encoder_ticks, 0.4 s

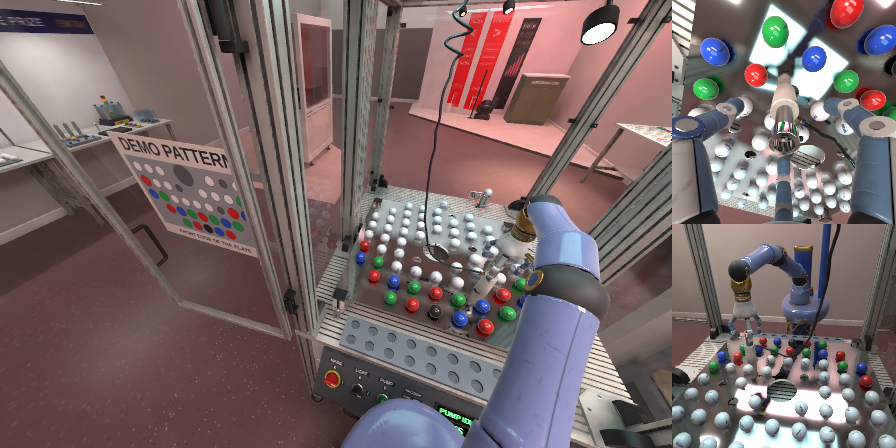R joints 20 56 12 44 -9 78 -102, 673 -161 189, 4 1 -100, -1 100 1, 99, tips 0 -58 146, 50 29 146, -50 29 147. Torso joints 542. Base. Head 20 39. Camera 21 180 778, 73 27 -63, 34 -94 0
2273,2689,2187,2551,1944,2935,891,99,0,-58,146,50,29,146,-50,29,147,542,0,0,2048,2277,2491

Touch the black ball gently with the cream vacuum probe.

2291,2556,2195,2689,1956,2930,899,100,0,-58,146,50,29,146,-51,29,147,542,0,0,2048,2275,2492
